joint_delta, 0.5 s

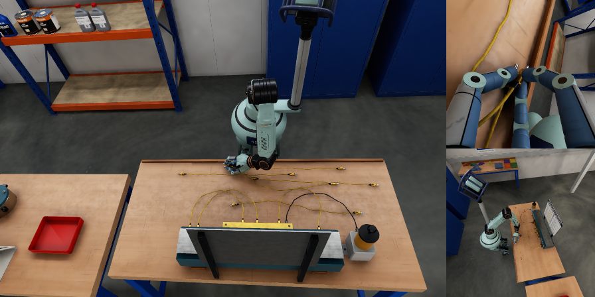R joints -5 36 126 120 -63 49, 289 -166 23, -28 -79 -54, -91 4 42, 9, tips 0 -13 146, 9 6 145, -12 8 146. Torso joints 280. Base. Camera 1204 -18 1310, -62 -11 -78, -6 99 -10

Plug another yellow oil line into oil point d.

R467436534464479467491t500503499i497497500m503498499
